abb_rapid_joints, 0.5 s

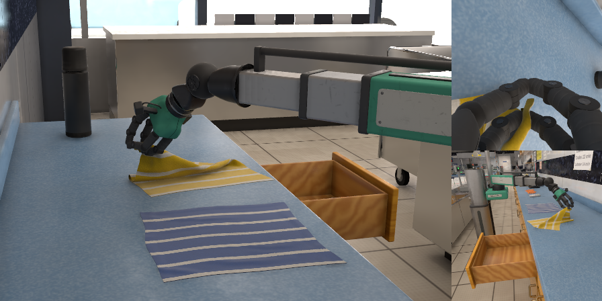R joints 51 95 118 0 -41 20, 604 -683 838, 48 -59 -65, 11 -69 71, 0, tips 19 -2 147, 18 7 148, -18 2 147, -18 -9 149. Torso joints 668. Camera 765 644 1184, -26 -93 -26, -96 26 1
MoveAbsJ [51.0,95.3,117.5,0.0,-40.6,20.4], vmax, fine, tool0;
g_MoveTo 0.0;
Set_thumb [18.8,-2.4,147.2];
Set_index [18.4,6.6,148.3];
Set_middle [-18.4,2.4,146.9];
Set_ring [-18.4,-9.5,148.8];
Set_torso [668.2];

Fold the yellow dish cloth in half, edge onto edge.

MoveAbsJ [48.7,143.4,165.0,-28.1,-44.0,43.2], vmax, fine, tool0;
Set_thumb [18.7,26.9,127.4];
Set_index [18.4,-36.4,116.5];
Set_middle [-18.4,-36.5,116.6];
Set_ring [-18.4,33.6,117.6];
